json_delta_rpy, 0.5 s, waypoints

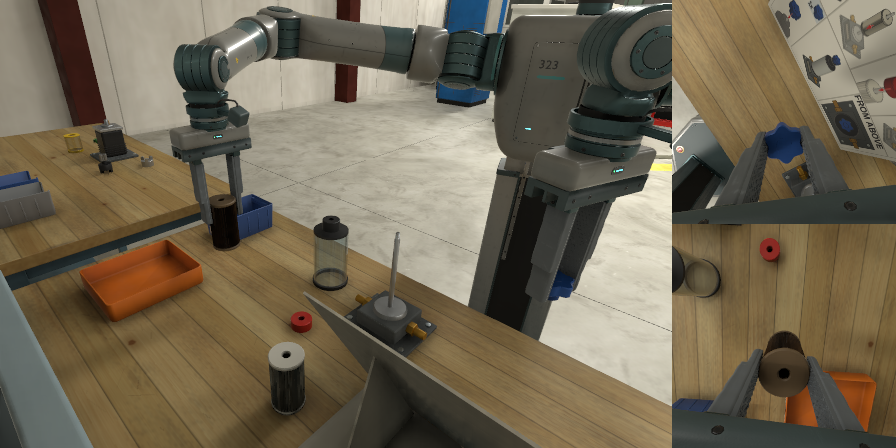R 571 -565 204, -1 1 -100, 93 -37 -1, 53. L 626 -4 260, 0 0 -100, 79 -62 0, 40. Base. Camera 1091 -75 536, -80 -38 -46, -44 90 2

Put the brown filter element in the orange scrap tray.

{"right": {"position": {"x": 27.9, "y": -124.4, "z": -50.4}, "rotation": {"roll": -0.5, "pitch": -0.7, "yaw": -40.0}, "grip": 0.34}, "left": {"position": {"x": -0.3, "y": 0.1, "z": -0.1}, "grip": 0.24}, "base": {"forward": 0.0, "left": 0.1, "turn_left": 0.0}}
